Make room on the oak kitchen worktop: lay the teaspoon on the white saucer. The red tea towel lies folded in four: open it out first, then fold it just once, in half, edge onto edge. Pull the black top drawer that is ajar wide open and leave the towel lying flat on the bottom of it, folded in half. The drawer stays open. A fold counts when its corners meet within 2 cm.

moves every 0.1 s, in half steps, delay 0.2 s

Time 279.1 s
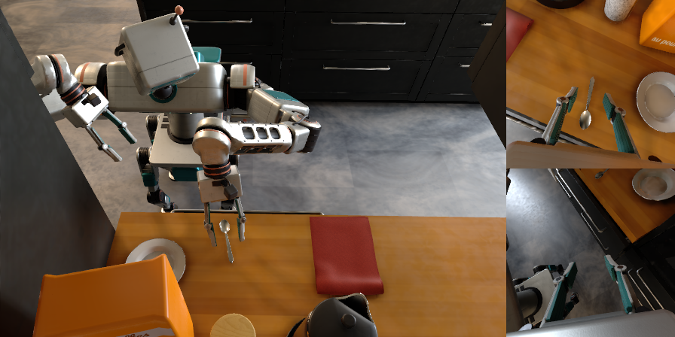C551 R403697432549585481464500407064e301687448 L481709366509590457402500478037e532691440

hold
hold
hold
hold
L500504500
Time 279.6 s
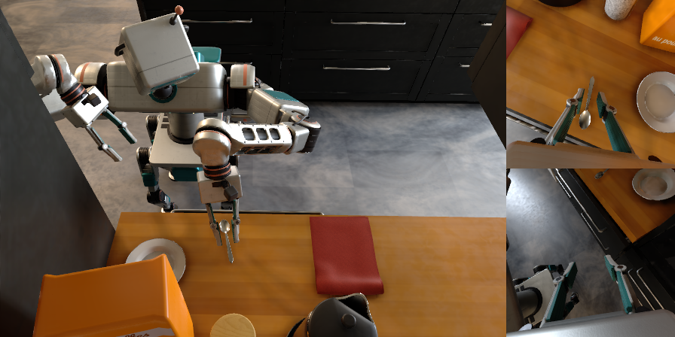C551 R403697432549585481464500407064e301688448 L480709366509590457402500478030e532691440

L500508500
L500512500
L500516500
L500516500
L500516500
L500514500
L502516500
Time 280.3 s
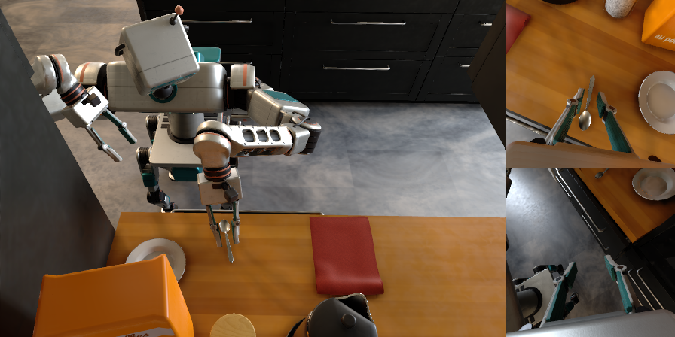C551 R403697432549585481464500407064e301688448 L480711366509590457402500478030e532693440

L502516500
L502516500
L500516500
L500500500
hold
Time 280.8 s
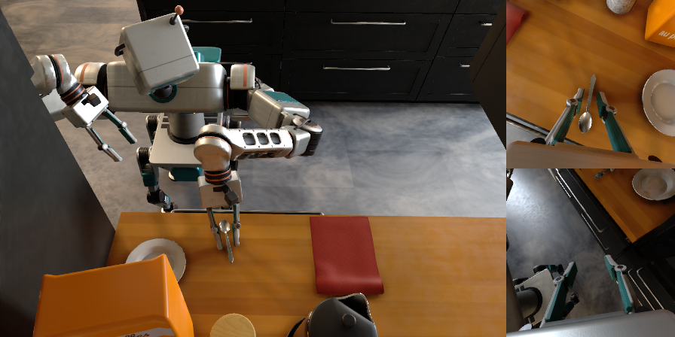C551 R403697432549585481464500407064e301688448 L481714366509590457402500478030e533695440

hold
hold
hold
hold
L500502500500500500485
L500504500500500500470
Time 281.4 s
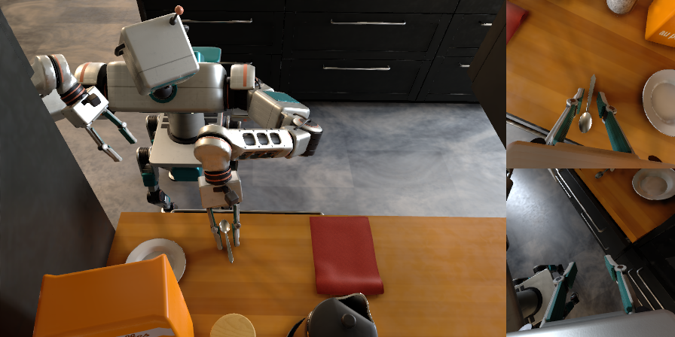C551 R403697432549585481464500407064e301688448 L481714366509590457402500478030e533695440

hold
L500506500
hold
hold
hold
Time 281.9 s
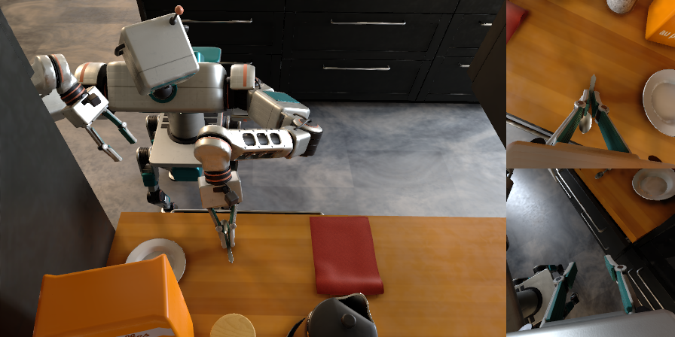C551 R403697432549585481464500407064e301688448 L481714366509590457402500478006e533695440

L500478500
L498450499
L484416492500504500500
L463400484500508500500
L431420471500514500500
L403452458500522500500
L385478450500526498500
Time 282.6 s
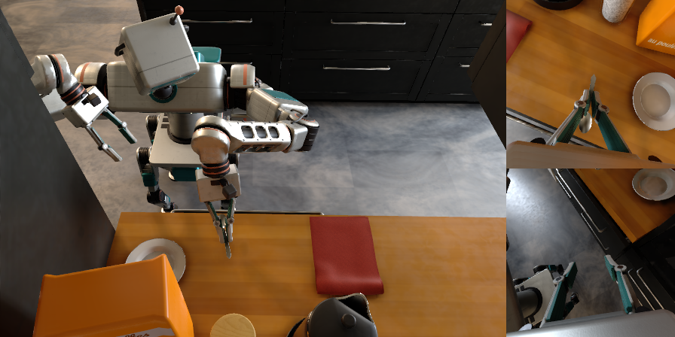C551 R403697432549585481464500407064e301687448 L478702365508590458402500481006e525686439

L376490446498528499500
L373496444498528499500
L371498445498530500500
L371498445498530500500
L376502446496528501500
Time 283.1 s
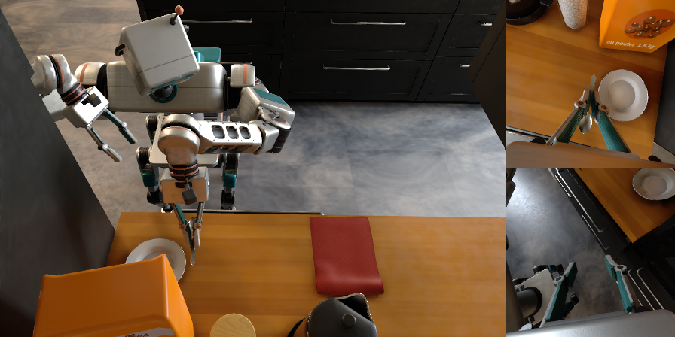C551 R403697432549585481464500407064e301687448 L456698356502591458400501497006e501685433

L397520455496524501500
L422540465496518501500
L454556478
L478562487
L493548496
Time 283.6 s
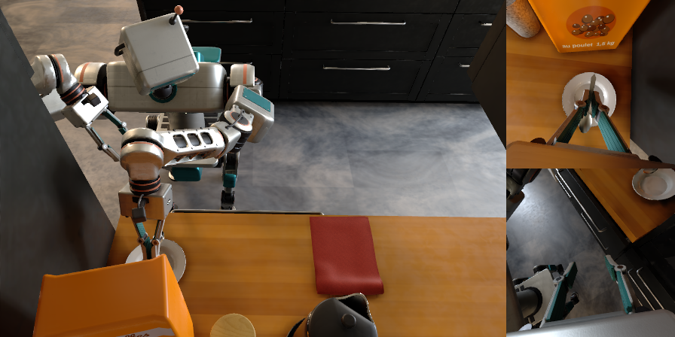C551 R403697432549585481464500407064e301687448 L436700348495591458401500513006e481684434

hold
hold
hold
L500502500
hold
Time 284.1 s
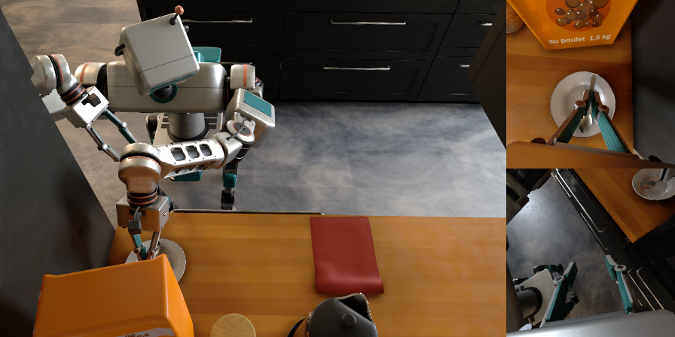C551 R403697432549585481464500407064e301688448 L433708346493590458401500515006e483690432

hold
L500504500
L500510500
L500514500
L500516500
L500516500
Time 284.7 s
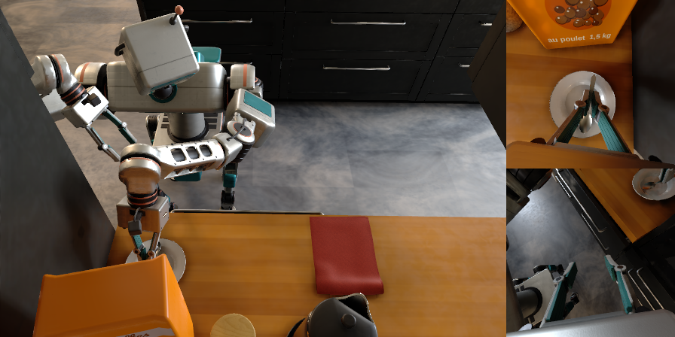C551 R403697432549585481464500407064e301688448 L433709346493590458401500515006e484691431

L500516500
L500500500
hold
hold
hold
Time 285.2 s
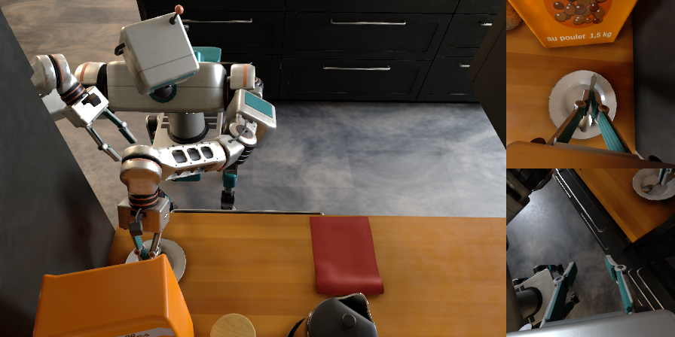C551 R403697432549585481464500407064e301688448 L433710346493590457401500515006e485692431

hold
hold
L500500500500500500522
hold
L500498498
hold
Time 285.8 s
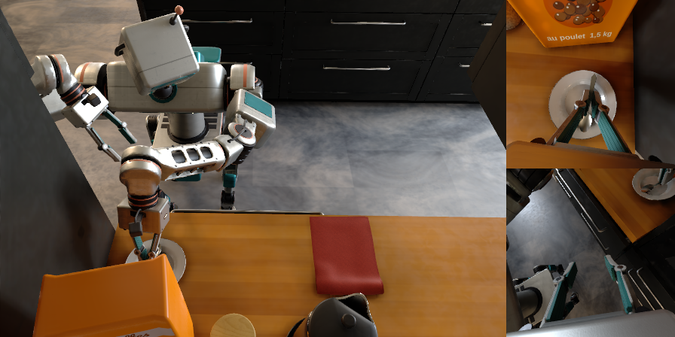C551 R403697432549585481464500407064e301688448 L433710346493590458401500515015e484692431

L500498500
hold
hold
hold
hold
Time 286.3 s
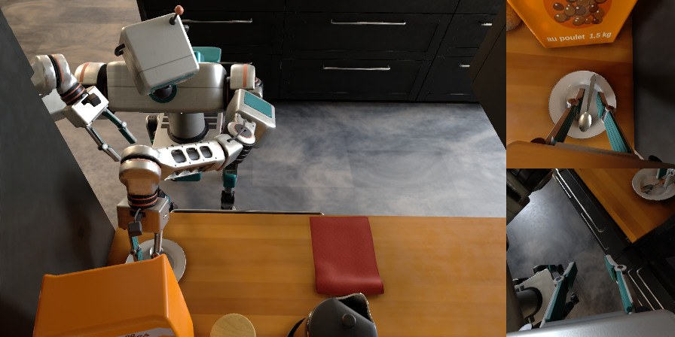C551 R403697432549585481464500407064e301688448 L433710346493590458401500515028e484692431

L500468500
L509440502500496500504
L546430513502480501500
L592444525505460503509
L636472535508442506500
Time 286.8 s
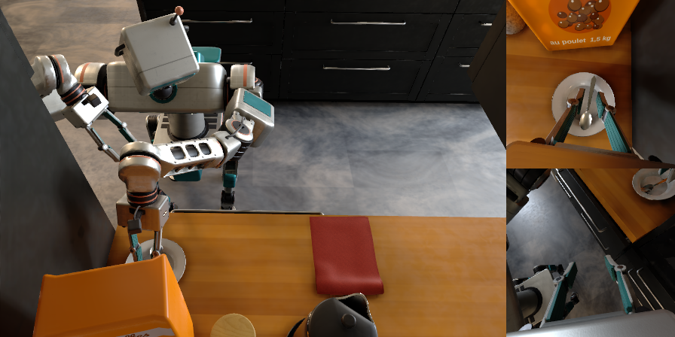C551 R403697432549585481464500407064e301688448 L434705346494590458401500514028e482689432

L661492537508430506505e624494503
L669504543510426508500
L674508546510424508504
L676512548512424507500
L676516546512422507505
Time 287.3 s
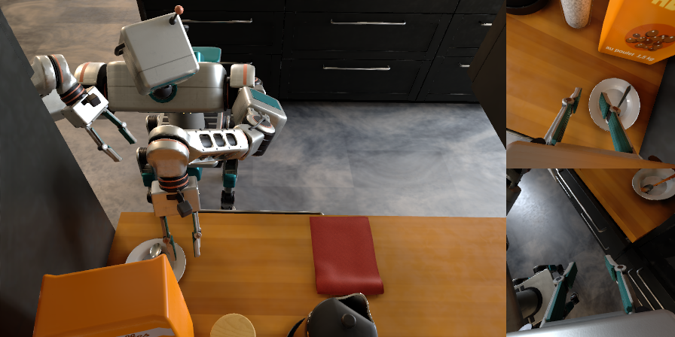C551 R403697432549585481464500407064e301688448 L460699353506592461403496475045e498686433

L676514548512422507500
L674510548512422507505
L674510548512424507500
L672512547512424507505
L672512549510424508500
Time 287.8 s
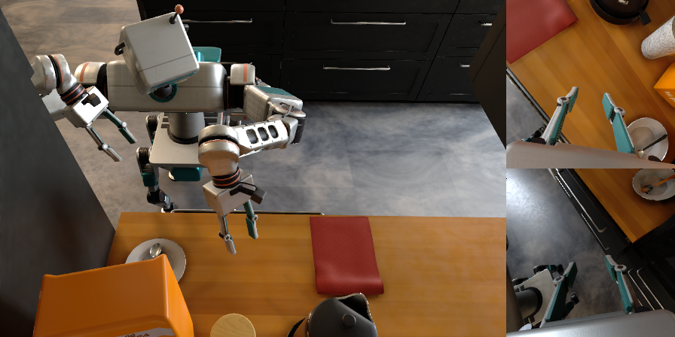C551 R403697432549585481464500407064e301687448 L494702361518595473428494431056e521682439

L672510549510424508504
L670510547510424508500e553492539
L663510545510426508500e539498526
L641510538508436506500e530508515
L615506532507450504500e519506512
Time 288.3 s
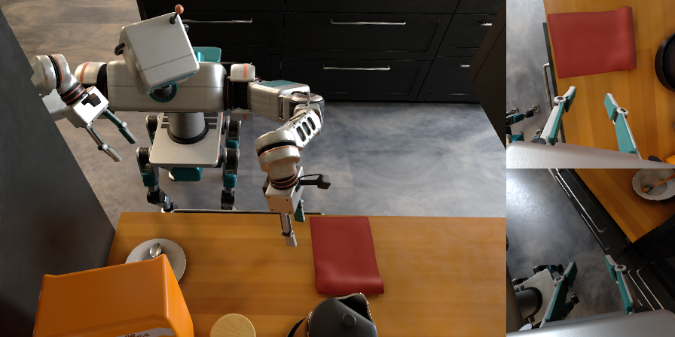C551 R403697432549585481464500407064e301688448 L530704371521597492476497403065e536678449

L573502521505468503500
L538502511502484501503
L513502503502494500500
hold
hold
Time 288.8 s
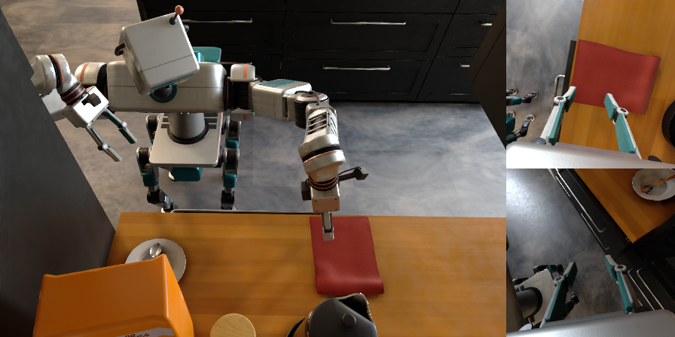C551 R403697432549585481464500407064e301688448 L545705375520598499498500400065e539678450

L500500500
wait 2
L502512501
L503524505
L506532507
L506532507
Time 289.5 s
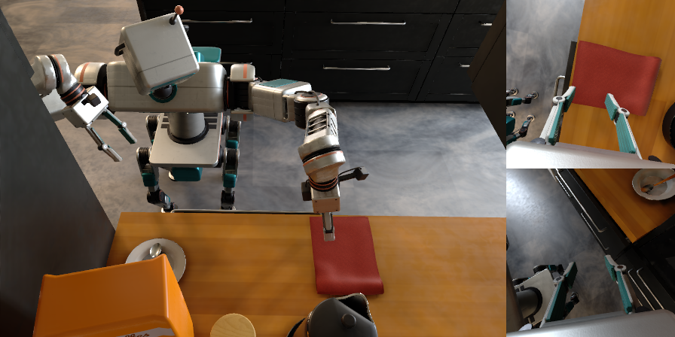C551 R403697432549585481464500407064e301688448 L545705375520598500498500400068e539678450

L503522505
hold
hold
hold
hold
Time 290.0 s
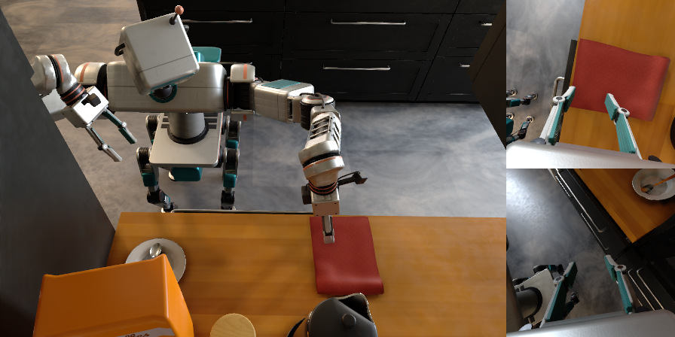C551 R403697432549585481464500407064e301688448 L546710376520598500498500400068e543681452

hold
L502506500
L500510500
L500514500
L500516500
L500516500
L500516500
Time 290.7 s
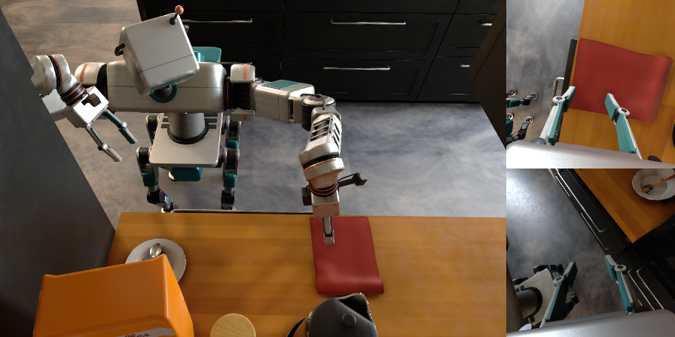C551 R403697432549585481464500407064e301688448 L546712376520598500498500400068e544683452

L500516500
L500514500
L500500500
hold
hold
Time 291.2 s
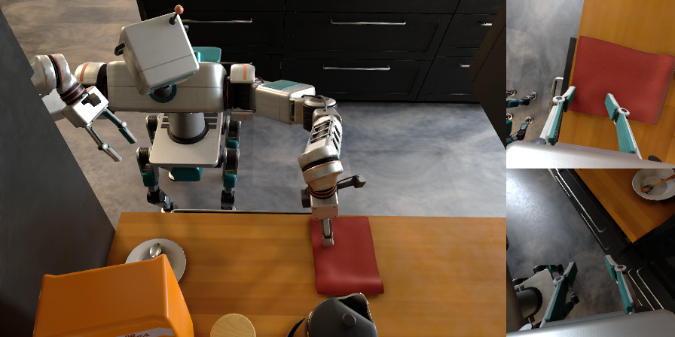C551 R403697432549585481464500407064e301687448 L546714376520598500498500400068e546684452

hold
hold
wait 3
L485502496499488502500
L467502492498476507500
L445504486497464511500
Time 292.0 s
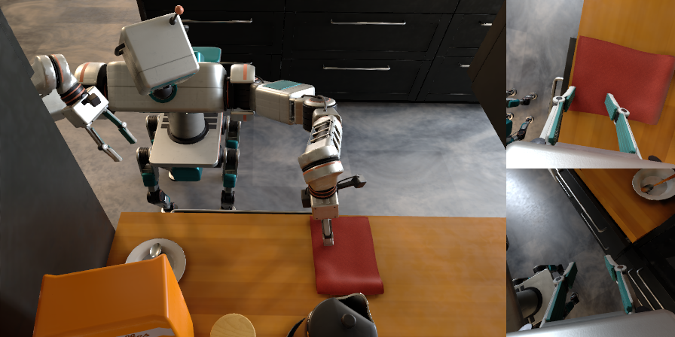C551 R403697432549585481464500407064e301688448 L546714376520598500499500400068e545684452

L432504482497454513500
L423504480497450513500
L416504477495446514500
L414504478493446514500
L414504478493444514500
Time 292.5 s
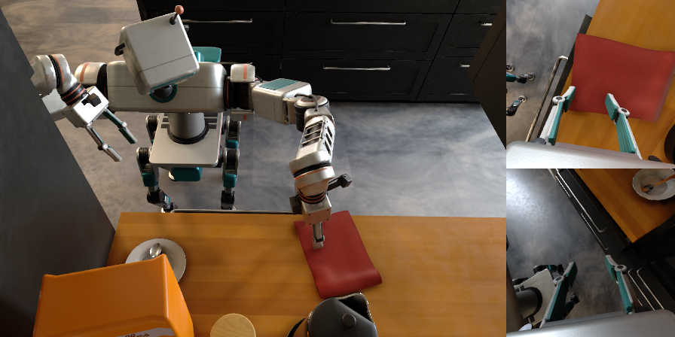C551 R403697432549585481464500407064e301688448 L533714373512599503527500404069e537680448

L414504478491444514500e476500485
L414504478491444514500e480504486
L414504478489444513500e488512484
L414504478489446513500e490516486
L414504478488446511500e493520487
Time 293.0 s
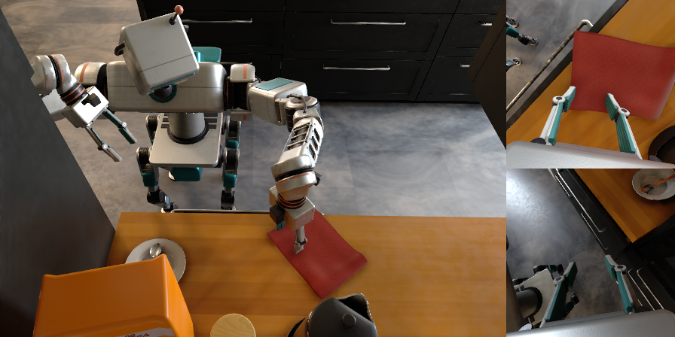C551 R403697432549585481464500407064e301688448 L519714369503600501557499418068e532679446

L415502479488446511500e492520485
L415502479488444509500e493522489
L413502480486444510500e492522483
L413502480485444508500e490524484
L413502480485446508500e486520483
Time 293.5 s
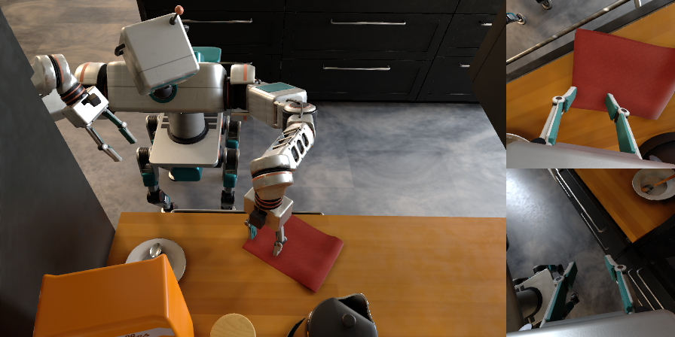C551 R403697432549585481464500407064e301688448 L503714366497600494583499444068e530682443

L413502480485446506500e479518480
L411502480485446506500e475514483
Re501502496 L410502478484444504500e466514479
L413502480484446502500e458510481
L422502482484452502497
